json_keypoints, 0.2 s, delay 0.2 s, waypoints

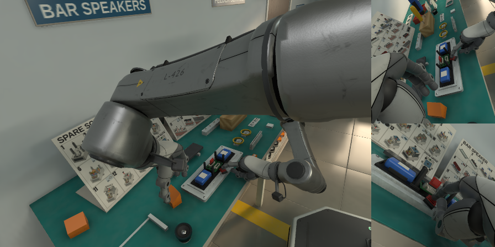R 492 205 2, 45 -14 -88, 85 -26 47, 0, tips 27 85 102, 31 119 131, 6 44 70, -10 41 63. L 566 486 218, 0 0 -100, -21 98 0, 66, tips 12 -10 134, 26 -92 135, 7 -92 135, -11 -44 71. Base. Camera 347 744 565, 48 -73 -49, -86 -49 -11
{"right": {"points": [437.7, 221.1, 107.9, 483.1, 207.4, -2.8, 500.0, 202.3, 6.6], "thumb": [27.2, 85.3, 101.8], "index": [31.1, 119.0, 130.7], "middle": [5.5, 43.9, 70.1], "ring": [-10.4, 40.8, 63.3]}, "left": {"points": [566.5, 486.5, 337.9, 557.3, 528.2, 217.7, 575.0, 443.8, 218.0], "thumb": [11.9, -9.7, 133.6], "index": [25.7, -92.0, 135.1], "middle": [6.7, -92.3, 135.4], "ring": [-10.6, -43.7, 71.3]}, "base": [0.0, 0.0, 0.000]}

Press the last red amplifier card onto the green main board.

{"right": {"points": [435.8, 217.2, 106.3, 482.2, 205.1, -4.2, 499.2, 200.4, 5.3], "thumb": [27.4, 85.7, 102.4], "index": [30.9, 118.7, 131.1], "middle": [5.6, 43.6, 69.4], "ring": [-10.4, 40.8, 63.2]}, "left": {"points": [566.5, 485.8, 338.1, 557.3, 527.4, 218.1, 575.2, 443.7, 218.2], "thumb": [12.2, -9.8, 133.6], "index": [25.7, -90.6, 135.1], "middle": [6.6, -92.5, 135.4], "ring": [-10.5, -43.7, 71.4]}, "base": [-0.3, -0.9, 0.001]}
